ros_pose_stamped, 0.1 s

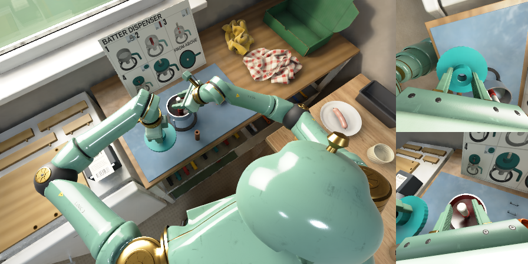R 555 64 157, 44 58 -69, 80 -60 0, 46. L 437 169 160, 0 0 -100, 99 -17 0, 42. Base. Camera 106 109 877, 38 -10 -92, -30 -95 -2
right_pose: {position: {x: 0.5552, y: 0.0639, z: 0.1569}, orientation: {x: -0.820, y: -0.413, z: -0.354, w: 0.176}}
right_gripper: {position: 0.0458}
left_pose: {position: {x: 0.4371, y: 0.1689, z: 0.1599}, orientation: {x: -0.763, y: -0.646, z: 0.001, w: 0.002}}
left_gripper: {position: 0.0424}
base: {forward: 0.0000, left: 0.0000, turn_left: 0.000}

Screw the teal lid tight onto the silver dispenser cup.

right_pose: {position: {x: 0.5469, y: 0.0421, z: 0.1735}, orientation: {x: -0.816, y: -0.420, z: -0.355, w: 0.180}}
left_pose: {position: {x: 0.4426, y: 0.1637, z: 0.1905}, orientation: {x: -0.722, y: -0.692, z: 0.001, w: 0.001}}
left_gripper: {position: 0.0325}
base: {forward: 0.0002, left: -0.0001, turn_left: 0.000}
